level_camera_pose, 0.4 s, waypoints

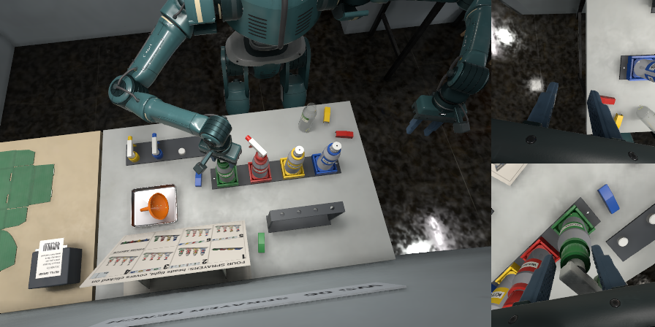R -82 836 313, -1 100 1, -93 -1 38, 49. L 498 767 380, -2 99 -14, -99 0 13, 40. Base. Camera 1021, -1 94 34, 100 1 0
R480709328499600501407499538049 L624692345498599486401500513040 B500500500

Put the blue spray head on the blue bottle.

R480706328499600501407499537049
